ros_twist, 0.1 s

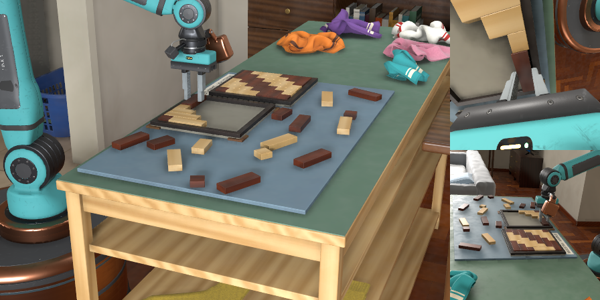R 538 -8 41, -1 -1 -100, -97 24 0, 29. Camera 938 -1744 612, -17 91 -38, 98 18 -1

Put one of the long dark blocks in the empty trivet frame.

twist: {linear: {x: -0.022, y: -0.004, z: -0.004}, angular: {x: 0.00, y: 0.00, z: 0.00}}
gripper: {position: 0.000}
